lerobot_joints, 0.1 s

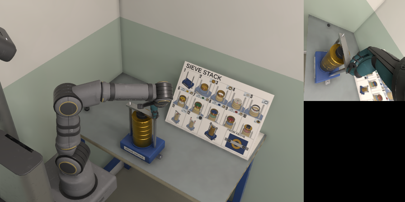R joints 68 -4 24 104 39 79 -91, 372 -142 241, -1 0 -100, 76 65 -1, 16, tips 14 24 104, 18 52 104, 3 54 105. Torso joints 426. Base. Camera -506 -713 1207, 63 42 -65, 56 -83 1
{"j1.pos": 67.7, "j2.pos": -4.1, "j3.pos": 24.4, "j4.pos": 103.8, "j5.pos": 38.7, "j6.pos": 79.0, "j7.pos": -91.3, "grip.pos": 20, "thumb_x.pos": 14.4, "thumb_y.pos": 24.4, "thumb_z.pos": 104.2, "index_x.pos": 18.3, "index_y.pos": 52.4, "index_z.pos": 104.5, "middle_x.pos": 2.7, "middle_y.pos": 54.3, "middle_z.pos": 104.7, "t1.pos": 426.2, "forward.pos": 0.0, "left.pos": 0.0, "turn_left.pos": 0.0}

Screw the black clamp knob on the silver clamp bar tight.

{"j1.pos": 73.0, "j2.pos": -22.7, "j3.pos": 28.6, "j4.pos": 118.1, "j5.pos": 41.0, "j6.pos": 58.6, "j7.pos": -56.6, "grip.pos": 2, "thumb_x.pos": 14.9, "thumb_y.pos": 48.8, "thumb_z.pos": 94.2, "index_x.pos": 17.2, "index_y.pos": 39.9, "index_z.pos": 99.4, "middle_x.pos": 3.6, "middle_y.pos": 45.9, "middle_z.pos": 101.3, "t1.pos": 426.6, "forward.pos": 0.0, "left.pos": -0.1, "turn_left.pos": 0.0}
